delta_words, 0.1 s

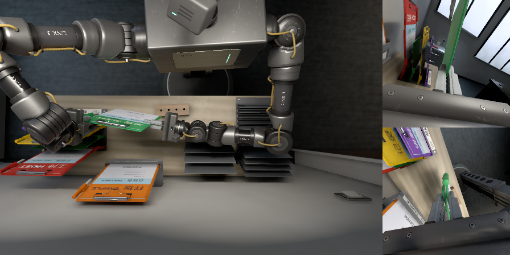R -384 876 55, 5 97 25, 15 -25 96, 12. L -191 990 54, -99 0 16, 15 -26 95, 4. Base. Camera 2106, -1 100 4, 100 1 0

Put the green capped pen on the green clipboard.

R right 1 tipaway 0 L right 1 up 2 tipleft 1 close 4 B500500500
